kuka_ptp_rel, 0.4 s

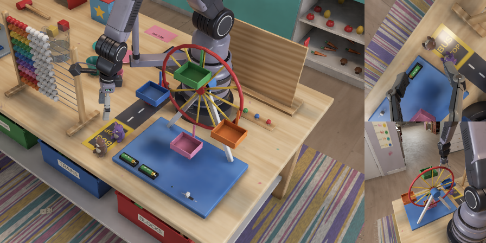R joints 55 32 120 -18 23 -137, 207 -336 200, -4 -15 -99, -99 -14 6, 55. Camera 1133 -307 1008, -72 15 -68, 15 99 6

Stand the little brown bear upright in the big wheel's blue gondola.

PTP_REL {A1 5.71, A2 13.65, A3 -8.04, A4 11.96, A5 2.70, A6 -22.95}
